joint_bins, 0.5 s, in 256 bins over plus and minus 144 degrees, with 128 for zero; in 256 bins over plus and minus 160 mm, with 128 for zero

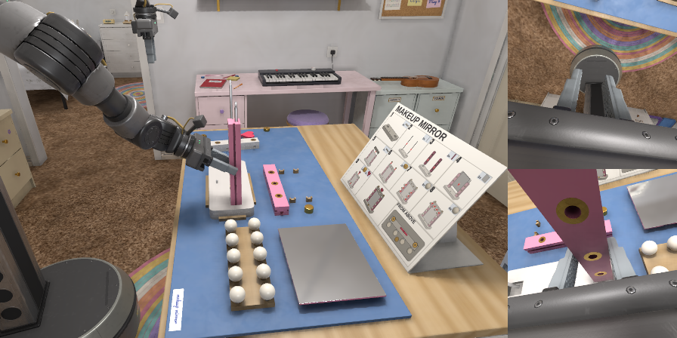R joints 66 44 -124 87 20 -54 -73, 631 -379 953, 85 -18 -50, -21 -98 0, 40. L joints 115 1 -122 98 -56 21 -7, 485 40 1165, 0 0 -100, -22 -98 0, 30. Torso joints 919. Base. Camera 424 -1160 1386, 29 83 -48, 95 -33 0

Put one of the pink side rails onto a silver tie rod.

128 128 128 127 128 128 128 138 128 128 128 128 128 128 128 161 128 128 128 128
